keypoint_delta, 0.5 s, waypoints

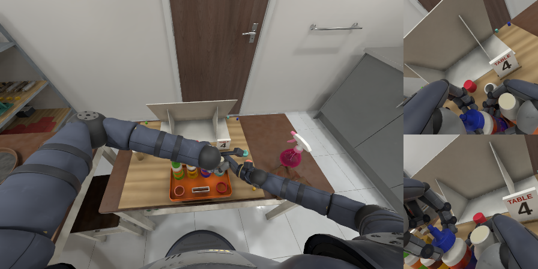R 33 611 327, -93 35 -6, -6 0 100, 34, tips 15 15 124, 21 66 126, 4 64 126, -13 58 122, -28 59 109. L 18 558 321, 0 100 0, 15 0 -99, 27, tips 15 -24 124, 23 -65 125, 5 -67 125, -10 -42 57, -22 -42 51. Base. Camera 700, 0 77 64, 100 0 0

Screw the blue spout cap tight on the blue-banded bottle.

R498500500499500514501500485t501531493i499481493m500491496r501498499l500499500 L502501500466501525532501472t502471490i498514495m500514494r500500500l501501500 B500500500
